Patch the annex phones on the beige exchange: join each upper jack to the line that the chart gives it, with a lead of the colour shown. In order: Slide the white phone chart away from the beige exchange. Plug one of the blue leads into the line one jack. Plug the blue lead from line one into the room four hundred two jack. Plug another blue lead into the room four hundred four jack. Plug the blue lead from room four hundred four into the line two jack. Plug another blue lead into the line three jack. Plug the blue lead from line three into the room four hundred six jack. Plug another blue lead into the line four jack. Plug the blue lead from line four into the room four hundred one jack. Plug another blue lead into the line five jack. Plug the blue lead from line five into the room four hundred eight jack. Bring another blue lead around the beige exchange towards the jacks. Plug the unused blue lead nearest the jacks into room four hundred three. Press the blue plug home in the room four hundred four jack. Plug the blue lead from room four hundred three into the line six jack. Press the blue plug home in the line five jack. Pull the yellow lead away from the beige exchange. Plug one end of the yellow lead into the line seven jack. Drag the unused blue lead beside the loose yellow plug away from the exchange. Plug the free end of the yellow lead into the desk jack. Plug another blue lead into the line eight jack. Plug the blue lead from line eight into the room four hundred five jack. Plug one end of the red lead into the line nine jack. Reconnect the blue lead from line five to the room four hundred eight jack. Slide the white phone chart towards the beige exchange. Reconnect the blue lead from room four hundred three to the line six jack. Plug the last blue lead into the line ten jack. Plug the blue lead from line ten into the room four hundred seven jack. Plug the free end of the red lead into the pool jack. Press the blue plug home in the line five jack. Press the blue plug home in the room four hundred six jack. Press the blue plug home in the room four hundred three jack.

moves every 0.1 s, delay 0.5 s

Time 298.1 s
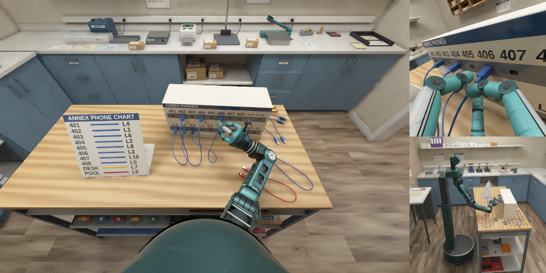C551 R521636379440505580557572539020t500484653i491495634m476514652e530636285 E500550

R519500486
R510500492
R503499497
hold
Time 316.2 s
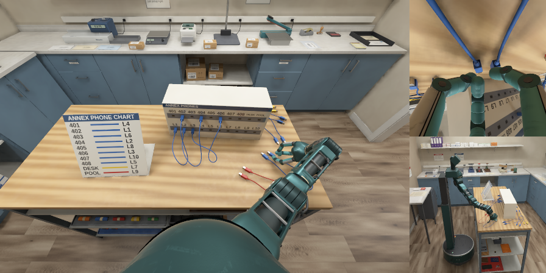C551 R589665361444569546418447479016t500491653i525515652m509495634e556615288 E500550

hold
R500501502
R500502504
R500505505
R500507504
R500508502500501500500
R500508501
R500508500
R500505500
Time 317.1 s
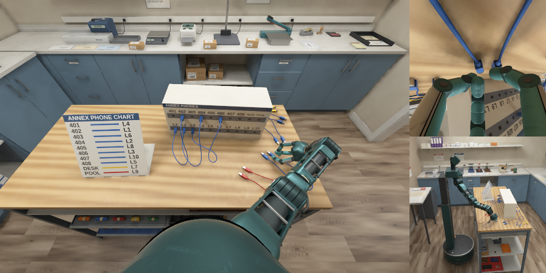C551 R589666362444569545418447479016t500491653i525515652m509495634e557614288 E500550

R499503499
R498502498
Rt500501499
hold
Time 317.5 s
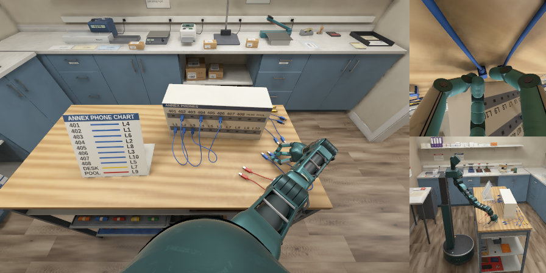C551 R589669363444569546418447480016t500491653i525515652m509495634e557613289 E500550

Rt500501499
R500500500i501501501
Ri491495501
Ri491495502
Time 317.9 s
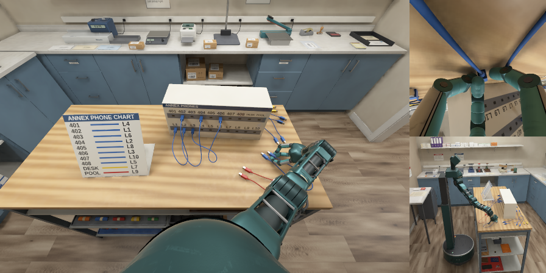C551 R589670362445569546417447480016t500492653i525514652m509495634e557613289 E500550

Rt500501500
hold
Rt500501500
Rt500502499
hold
Rt500503498
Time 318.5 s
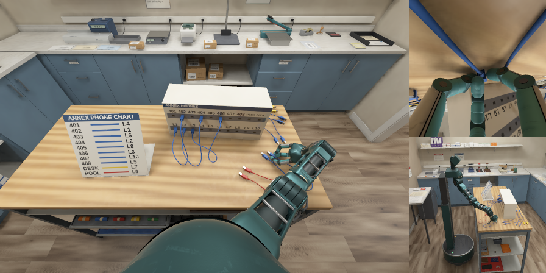C551 R589670362444569546417447480012t500491652i520511654m510494634e557614289 E500550

hold
Rt500504498
hold
hold
Rt500504499
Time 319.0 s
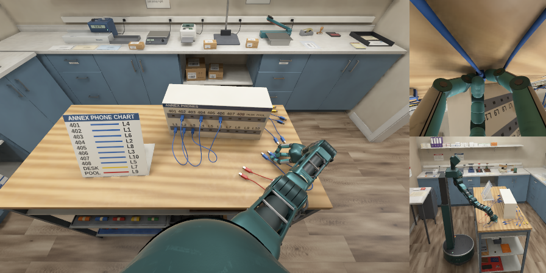C551 R589670362444569546417447480011t500491653i518511655m510495634e557614289 E500550

R500499500
R500496500
R501494500
hold
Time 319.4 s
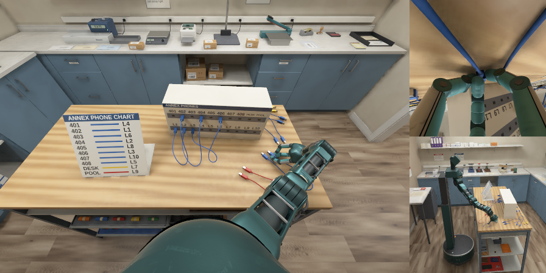C551 R589670362444569546417447480011t500492652i518511655m510494634e557614289 E500550

R500498500t500503498
Rt500503497
hold
Rt500502497
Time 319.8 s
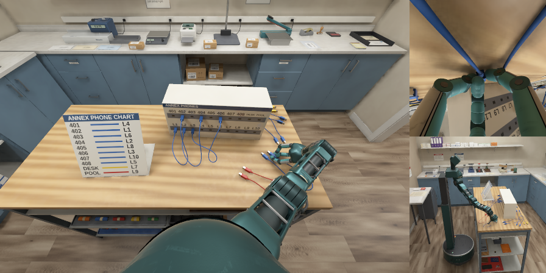C551 R589670362444569546417447480011t500492653i519511655m509495634e556614289 E500550

hold
Rt500500501i493496497
Rt500500504i483490492
hold
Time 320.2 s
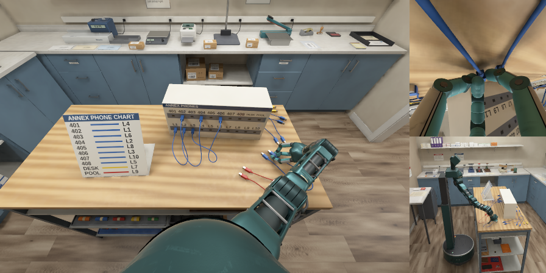C551 R589668362445569546417447480011t500492652i519511655m510494634e556614289 E500550

Rt500504501
Rt500511496
Rt500516491
Rt500513491
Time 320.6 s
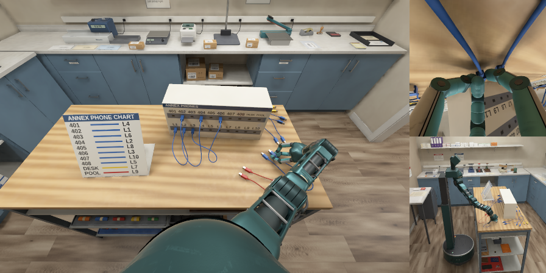C551 R589668362445569546417447480011t500491651i518510655m510494633e556614289 E500550

hold
hold
hold
hold
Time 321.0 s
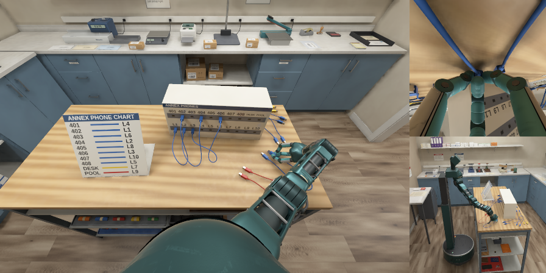C551 R589668362445569546417447480010t500487657i513508653m510494634e556614289 E500550

R499492500
R497483501501501501500
R493473501502503502500
R489468500503506504500
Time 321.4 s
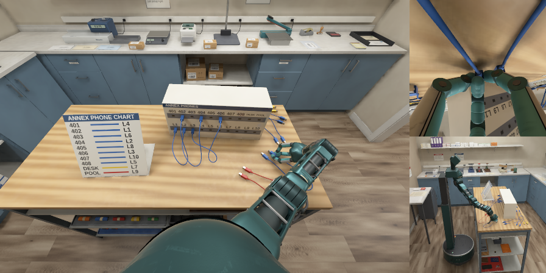C551 R589668362445569546417447480009t500490653i515509654m510494634e556614289 E500550

R485467499505509507500
R483470499505511510500
R482474498505511511500
R482477499505511511500
